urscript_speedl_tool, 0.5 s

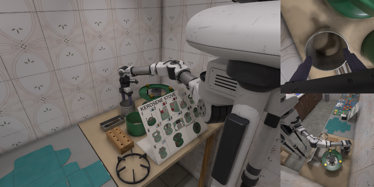R -125 565 995, 0 100 0, 60 0 -80, 77. Base. Camera 671, -2 45 89, 100 5 0

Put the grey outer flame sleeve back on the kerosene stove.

speedl(in_tool([0.000, -0.002, 0.051, 0.00, 0.00, 0.00]), a=5)
rq_move(77)
set_base([0.000, 0.000, 0.000])
